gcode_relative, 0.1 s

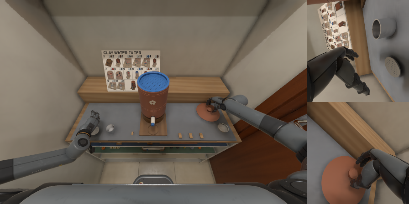R 611 -453 84, 2 0 -100, 99 14 2, 56, tips 17 11 124, 27 83 125, 6 83 124, -13 41 66. L 456 417 130, 51 70 -50, -84 52 -12, 96, tips 17 13 122, 29 -106 123, 6 -107 124, -18 -106 121. Base. Head 0 50. Camera 127 0 725, 64 0 -77, 0 -100 0

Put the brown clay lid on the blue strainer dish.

T1 G91 G1 X0.4 Y-0.1 Z-4.2
